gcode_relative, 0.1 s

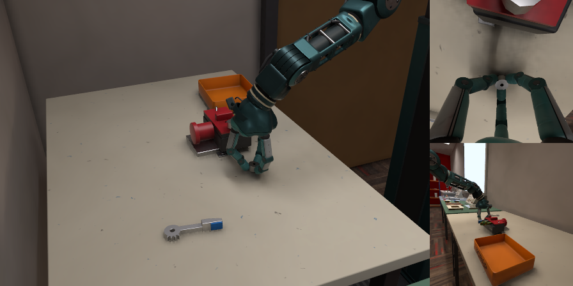R 488 94 19, 0 0 -100, -96 26 0, 17, tips 0 -17 151, 15 9 151, -15 8 150. Base. Camera 782 850 535, -23 -84 -49, -96 28 -3

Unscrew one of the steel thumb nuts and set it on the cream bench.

G91 G1 X0.7 Y0.0 Z-0.5 A0.0 B0.0 C0.0 S2.7
M100 (thumb) 0.0 -5.0 4.0
M100 (index) 6.0 4.0 7.0
M100 (middle) -6.0 4.0 7.0
